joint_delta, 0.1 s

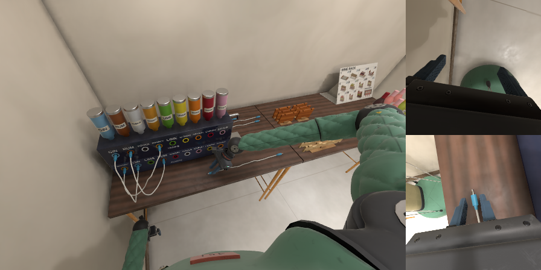R joints 67 60 -108 114 88 -33 -47, 567 -209 841, -1 56 -83, 100 1 0, 27. L joints -12 5 -7 79 4 -67 6, 439 242 429, 0 0 -100, 0 -100 0, 110. Torso joints 854. Base. Camera 136 -26 1614, 66 -19 -72, -28 -96 0

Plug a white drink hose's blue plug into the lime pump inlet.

R502493495500473493527500 B500500500
